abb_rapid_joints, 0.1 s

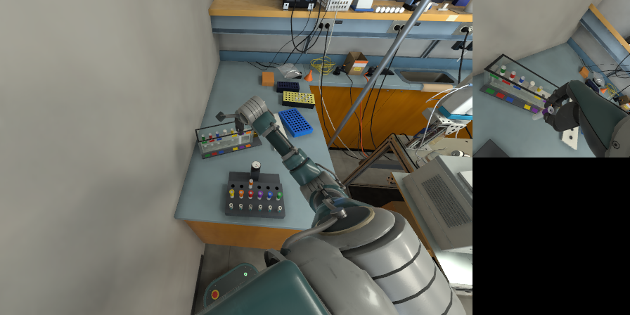R joints 22 35 -10 101 20 -82 32, 583 -312 205, 3 0 -100, 95 -32 3, 6, tips 15 35 124, 24 56 126, 6 56 125, -10 42 56, -22 41 52. Torso joints 911. Base. Head -29 54. Camera 118 -40 743, 52 -28 -81, -48 -88 0
MoveAbsJ [21.9,35.5,-10.2,101.4,19.8,-81.7,32.2], vmax, fine, tool0;
g_MoveTo 6.2;
Set_thumb [15.1,34.7,123.9];
Set_index [23.7,56.3,125.6];
Set_middle [5.9,55.6,125.1];
Set_ring [-9.6,42.2,56.2];
Set_little [-21.6,41.1,51.5];
Set_torso [910.8];
Set_base [0.0,0.0,0.0];
Set_head [-28.6,53.7];

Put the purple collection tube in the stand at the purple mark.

MoveAbsJ [30.9,35.1,-12.0,87.6,24.2,-75.4,23.0], vmax, fine, tool0;
g_MoveTo 0.0;
Set_thumb [16.8,50.2,118.5];
Set_index [21.8,47.8,122.5];
Set_middle [6.1,47.7,121.9];
Set_ring [-9.7,42.4,55.8];
Set_little [-21.2,41.1,51.6];
Set_base [0.0,-0.1,0.0];
